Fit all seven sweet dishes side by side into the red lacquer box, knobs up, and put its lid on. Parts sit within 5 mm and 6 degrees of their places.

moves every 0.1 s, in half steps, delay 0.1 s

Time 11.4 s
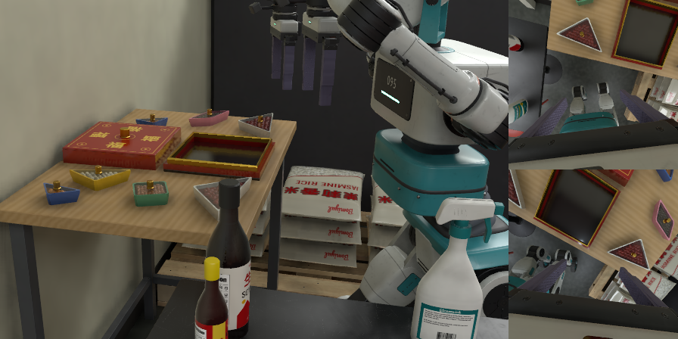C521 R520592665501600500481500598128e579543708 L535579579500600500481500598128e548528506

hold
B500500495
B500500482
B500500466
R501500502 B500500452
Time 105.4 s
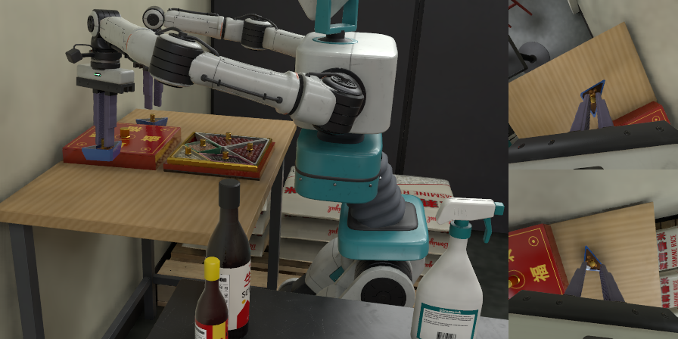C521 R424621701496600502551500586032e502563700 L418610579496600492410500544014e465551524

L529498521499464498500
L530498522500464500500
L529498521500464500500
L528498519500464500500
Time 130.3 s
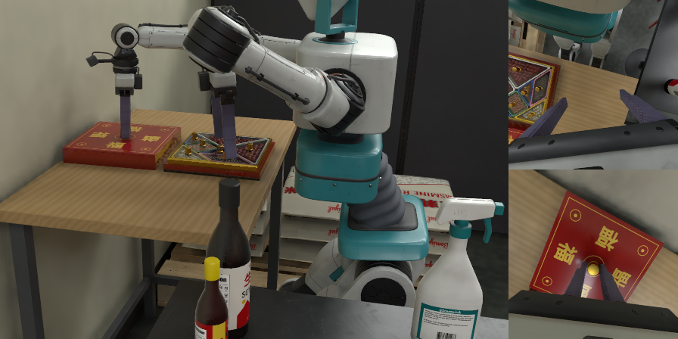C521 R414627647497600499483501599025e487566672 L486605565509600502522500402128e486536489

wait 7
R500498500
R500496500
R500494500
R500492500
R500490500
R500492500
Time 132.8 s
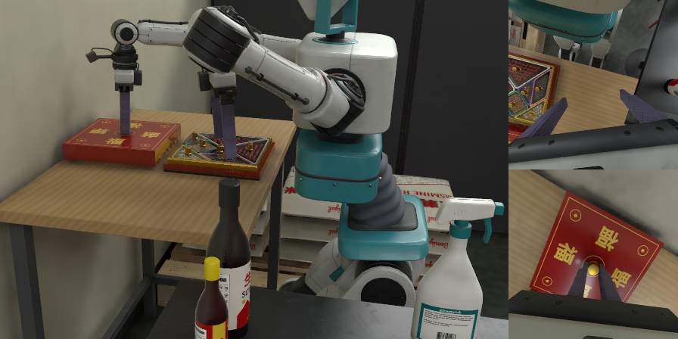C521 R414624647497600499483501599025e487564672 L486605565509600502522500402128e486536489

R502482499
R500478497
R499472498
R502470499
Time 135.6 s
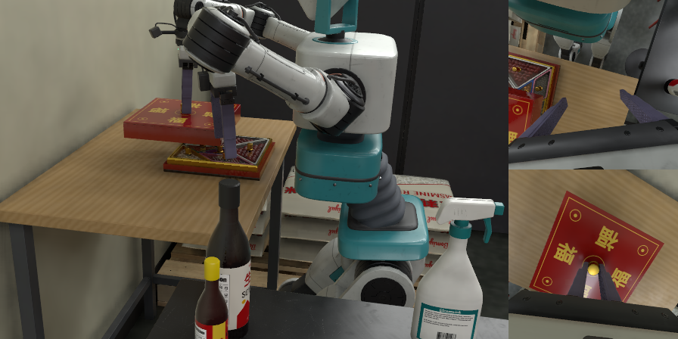C521 R458606638497600500486500599025e503555698 L486605565509600502522500402128e486536489

R542498492
R542498492
R542500492
R542500492e511496511
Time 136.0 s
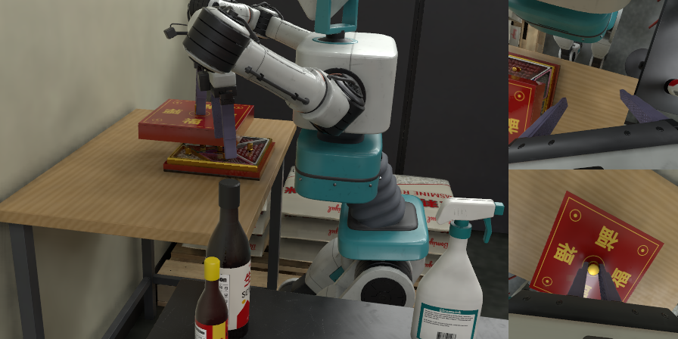C521 R467606637497600500486500599025e505555701 L486605565509600502522500402128e486536489

R541502491e511494511
R539504492500502500500e510496510
R539508492e509498508
R538510493
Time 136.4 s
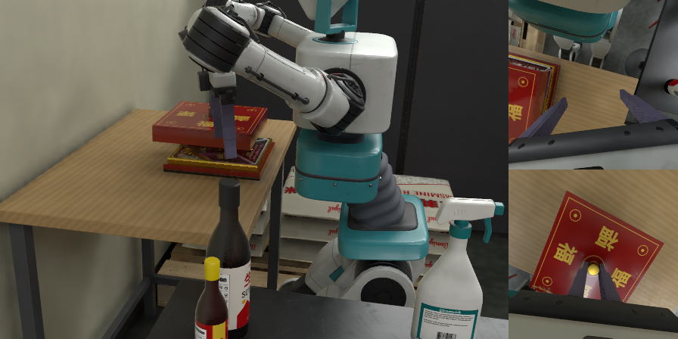C521 R475607635497600500487500599025e508554703 L486605565509600502522500402128e486536489

R526518495
R515524496
R507524499
R503522500
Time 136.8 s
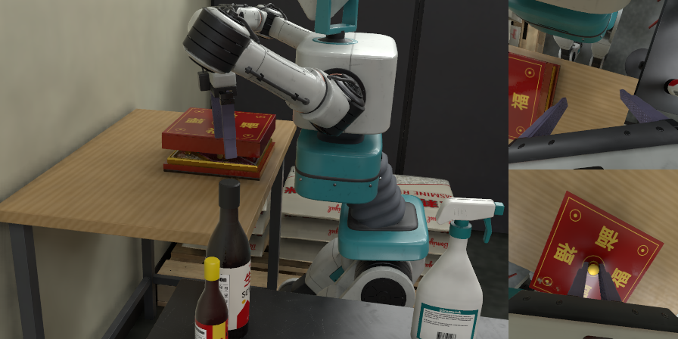C521 R481612634497600500487500599025e508555705 L486605565509600502522500402128e486536489

R500516500
R502512499
R502508499
R500504500
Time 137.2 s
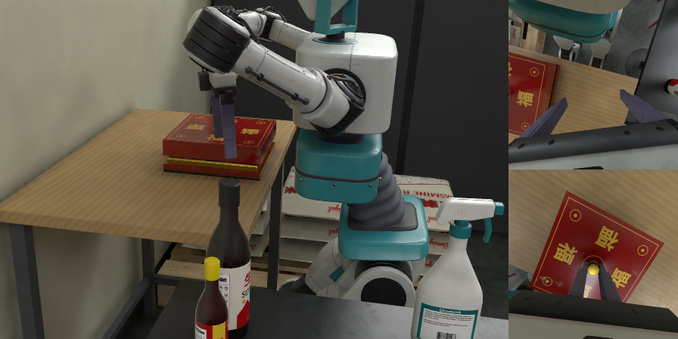C521 R482616634497600500487500599025e508557705 L486605565509600502522500402128e486536489

hold
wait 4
R500500500
R500502500
R500506500
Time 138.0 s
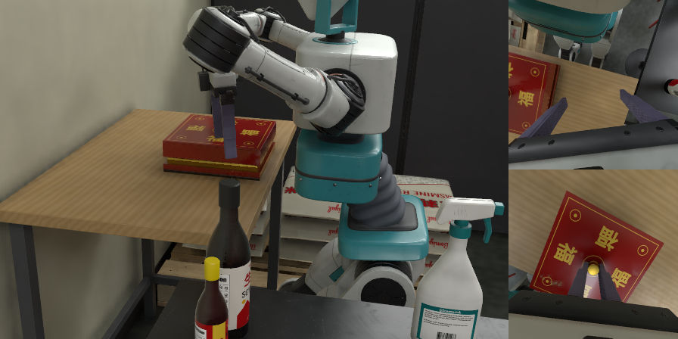C521 R482617634497600500487500599025e508558705 L486605565509600502522500402128e486536489

R500506500
R500506500
R500508500
R500508500
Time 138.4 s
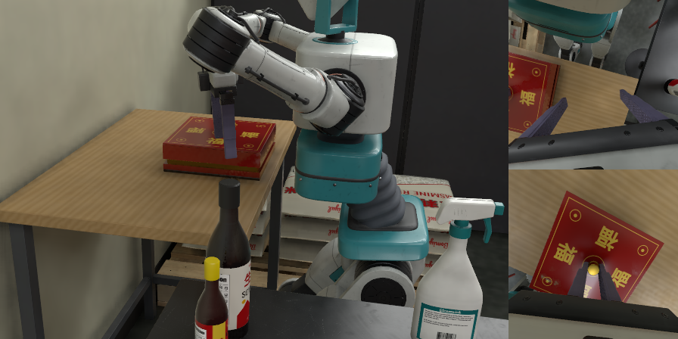C521 R482618634497600500487500599025e508559705 L486605565509600502522500402128e486536489

R500508500
R500508500
R502506499
R500504500
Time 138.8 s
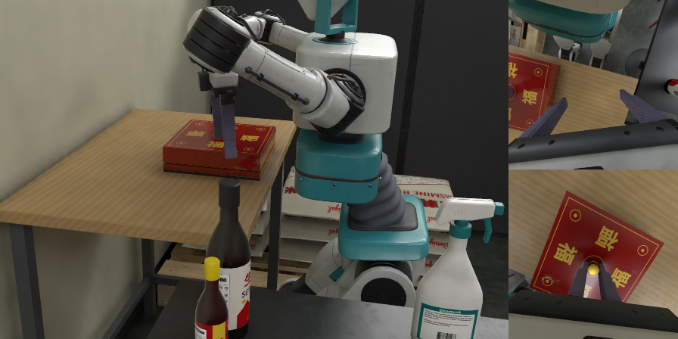C521 R481621634497600500487500599025e508560705 L486605565509600502522500402128e486536489

R500504500
R500504500
R500504500
hold
hold
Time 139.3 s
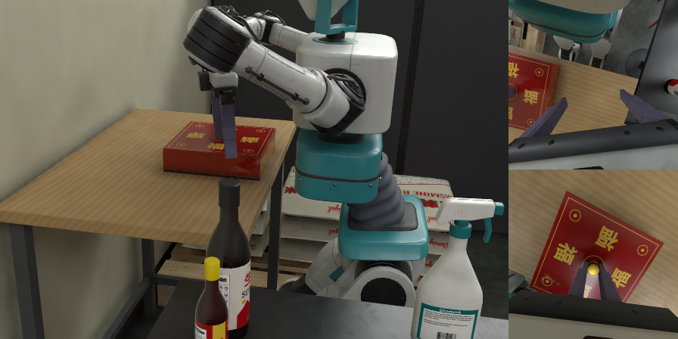C521 R482621634497600499487500599025e508560706 L486605565509600502522500402128e486536489

hold
hold
hold
hold
R500506500500500500523
R500504500
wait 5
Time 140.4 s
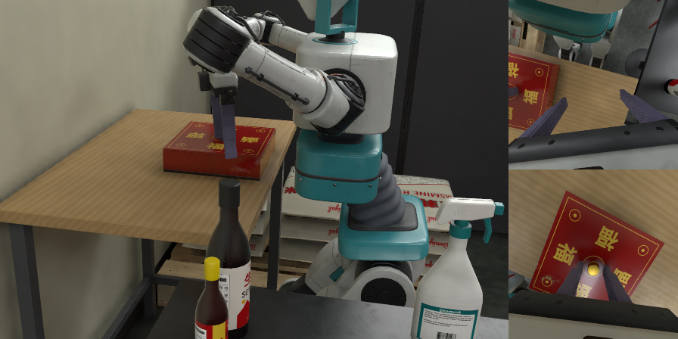C521 R481622634497600499487500599048e508561706 L486605565509600502522500402128e486536489

R502490499
R503478500
R502460499
R501446502500500500514
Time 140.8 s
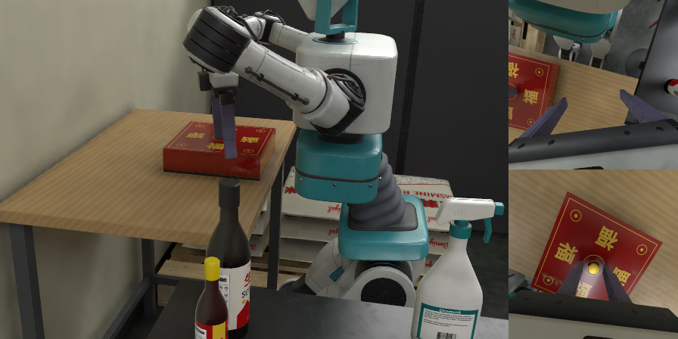C521 R482620634497600499487500599048e508560705 L486605565509600502522500402128e486536489

R505440514e515468506
R509440528499500498527e528470516
R516454551
R523472568500500500512
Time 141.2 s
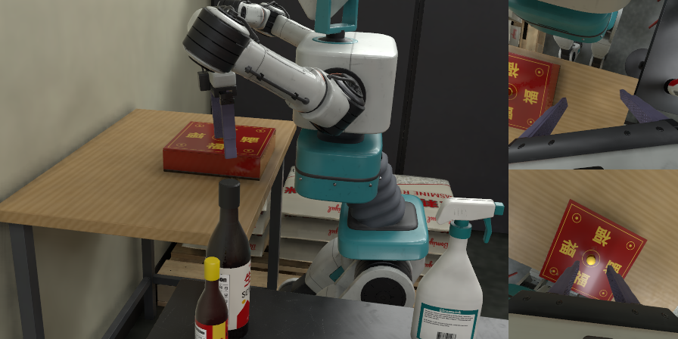C521 R483607637497600499487501599075e512553707 L486605565509600502522500402128e486536489

R527482578
R529486579502500499513
R527488578
R525490577502500499512
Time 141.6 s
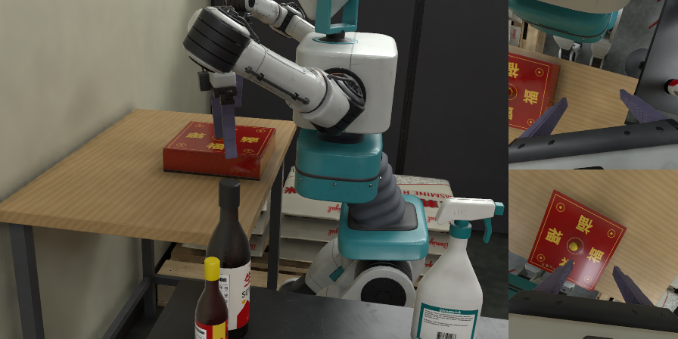C521 R489602653497600499487501599101e526556718 L486605565509600502522500402128e486536489

R527492578
R529492576502500499513
R527492578
R525492577
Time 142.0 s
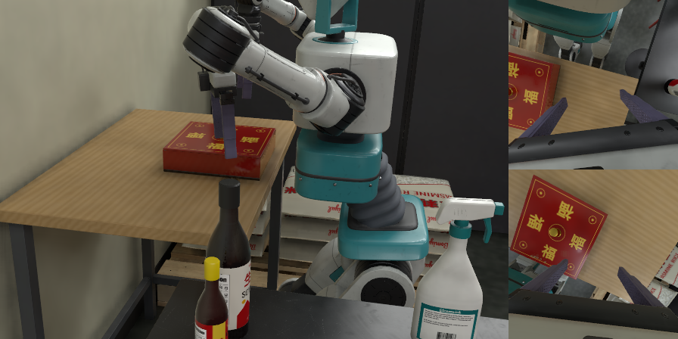C521 R495600671497600499487501599126e543560725 L486605565509600502522500402128e486536489

R525492577
R525494574
R522494567
R519496556
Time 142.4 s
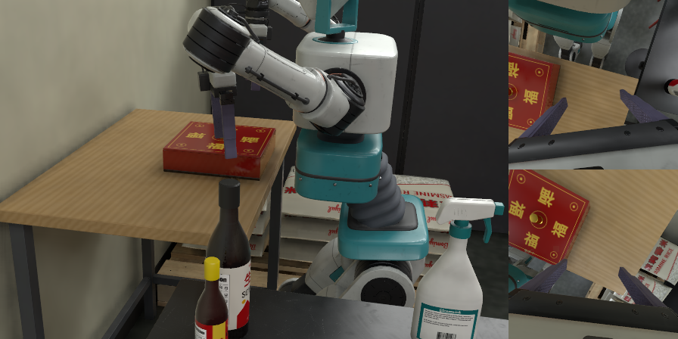C521 R500598686497600499487501599126e558565727 L486605565509600502522500402128e486536489

R515496542e534500499
R509498528e526496498
R503498513e513496497
hold
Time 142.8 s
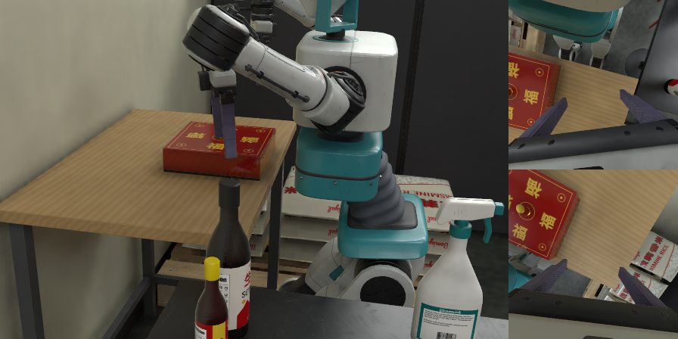C521 R504597698497600499487501599126e566566727 L486605565509600502522500402128e485535489

hold
hold
hold
hold
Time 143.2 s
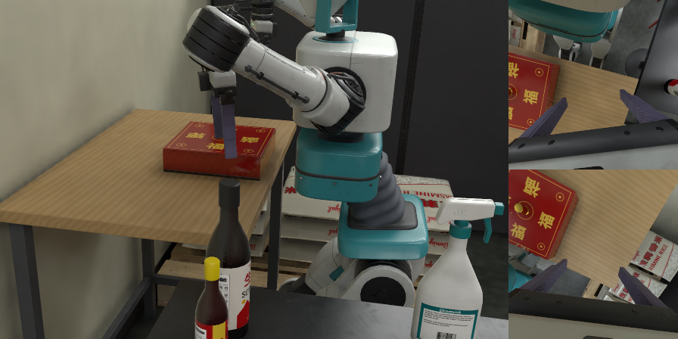C521 R504597698497600499487500599126e566565727 L486605565509600502522500402128e485535489

R500500500
hold
hold
hold
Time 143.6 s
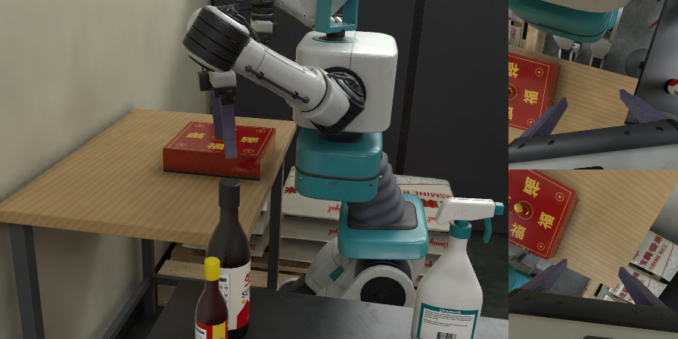C521 R504597698498600499487500599126e566565727 L486605565509600502522500402128e485535489

hold
hold
hold
hold
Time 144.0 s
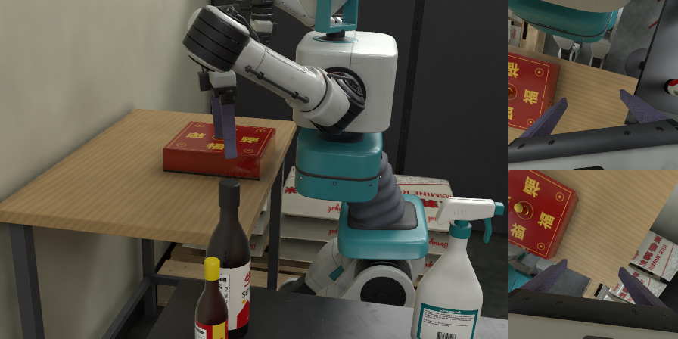C521 R504597698498600499487500599126e566565727 L486605565509600502522500402128e485535489

done
